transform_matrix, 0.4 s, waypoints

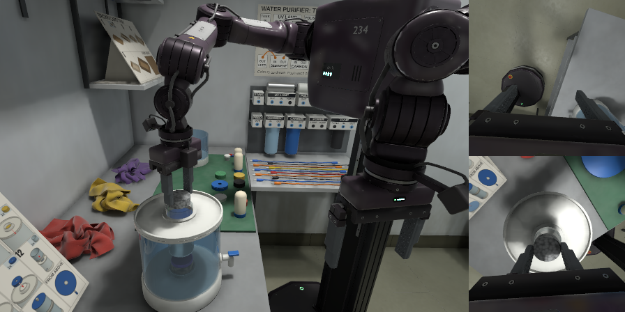R 558 -45 1020, 0 0 -100, -89 -45 0, 50. L 383 300 1048, 0 0 -100, 94 -33 0, 110. Base. Camera 726 469 1322, -48 -80 -36, -86 50 3
right matrix: 0.454 -0.891 0.001 0.558 -0.891 -0.454 0.001 -0.045 0.000 -0.001 -1.000 1.020; gripper: 0.050
left matrix: 0.334 0.943 -0.004 0.383 0.943 -0.334 -0.005 0.300 -0.006 -0.002 -1.000 1.048; gripper: 0.110
base: 0.000 0.000 0.000

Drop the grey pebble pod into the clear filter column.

right matrix: 0.454 -0.891 0.000 0.557 -0.891 -0.454 0.000 -0.047 0.000 0.000 -1.000 1.020; gripper: 0.041
left matrix: 0.333 0.943 -0.005 0.383 0.943 -0.333 -0.004 0.300 -0.006 -0.003 -1.000 1.047
